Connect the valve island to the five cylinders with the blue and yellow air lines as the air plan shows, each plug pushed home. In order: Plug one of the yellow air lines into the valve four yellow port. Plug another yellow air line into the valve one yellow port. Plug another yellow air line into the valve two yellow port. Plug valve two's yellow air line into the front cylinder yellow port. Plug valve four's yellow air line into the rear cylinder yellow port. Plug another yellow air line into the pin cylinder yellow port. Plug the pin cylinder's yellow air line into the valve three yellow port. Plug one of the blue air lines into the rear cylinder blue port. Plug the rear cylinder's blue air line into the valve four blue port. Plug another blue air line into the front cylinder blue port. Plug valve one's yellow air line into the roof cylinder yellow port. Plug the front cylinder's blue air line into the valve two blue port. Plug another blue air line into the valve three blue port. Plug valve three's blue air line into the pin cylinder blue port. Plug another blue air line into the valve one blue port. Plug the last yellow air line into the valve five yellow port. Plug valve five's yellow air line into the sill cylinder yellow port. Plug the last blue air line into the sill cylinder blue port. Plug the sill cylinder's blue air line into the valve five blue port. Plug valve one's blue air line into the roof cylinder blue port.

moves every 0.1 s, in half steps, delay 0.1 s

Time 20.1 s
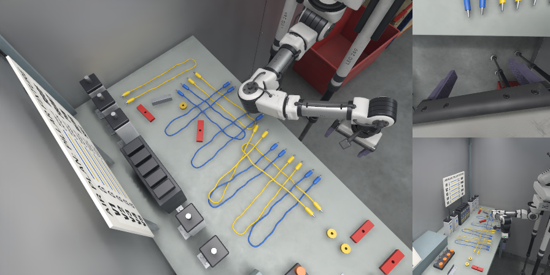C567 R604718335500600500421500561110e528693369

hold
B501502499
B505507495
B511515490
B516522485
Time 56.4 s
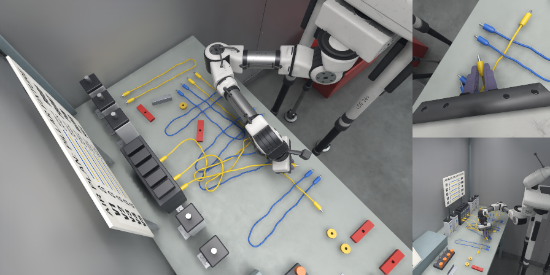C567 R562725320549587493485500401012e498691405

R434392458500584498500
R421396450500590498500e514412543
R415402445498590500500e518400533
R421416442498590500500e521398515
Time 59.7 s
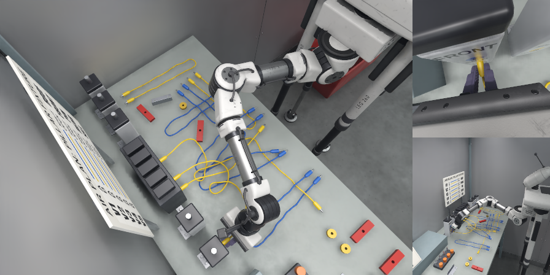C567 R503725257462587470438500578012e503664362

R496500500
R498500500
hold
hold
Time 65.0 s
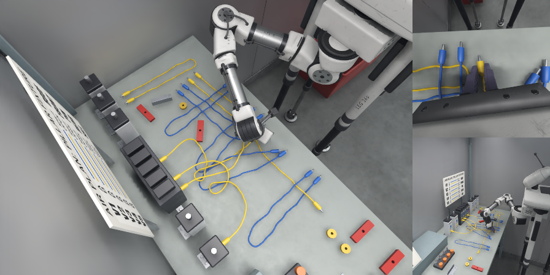C567 R540738360532586539578500437013e503667422

R500474500500504500500
R498446496500514500500
R495422488500540500500e522458533
R489408477500566500500e534446544
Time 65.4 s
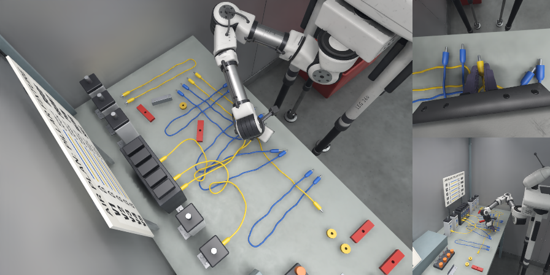C567 R540733359533587537575500434012e504665424

R476400453500584500500e534442536
R462400426500590500500e519468517
R449400407500594498500e502498502
R443402401500594498500e494508496
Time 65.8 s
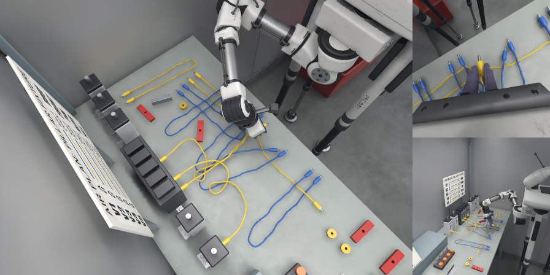C567 R535713350547587515530500404012e510654431

R443408401500596500500e493504488
R445416401498596500500e495498486
R449432407498596500500e495500490
R452448415498596500500e500488492
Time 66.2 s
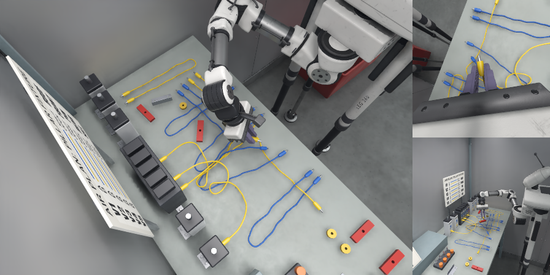C567 R524694329546587482463500407012e509655429

R458468424498596500500e502488496
R466486432500596500500e508474496
R473508442500598500500e506480496
R477526451500598502500e497496488
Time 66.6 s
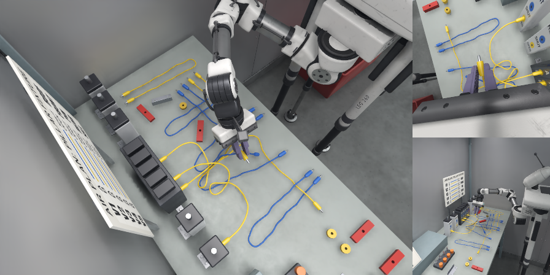C567 R516686313525587457412501452012e509652427

R480540455498596502500e489500475
R482552457498594502500e480502455
R478566459500592502500e471508434
R474580457500588502500e467516412
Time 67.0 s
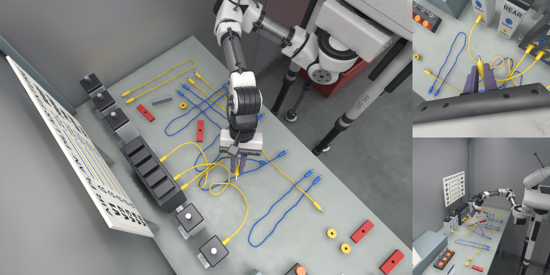C567 R511693303491587451402500519012e507651422

R468592456500580500500
R464598456500568500500
R458590458500546502500
R454578460500528502500e485528435
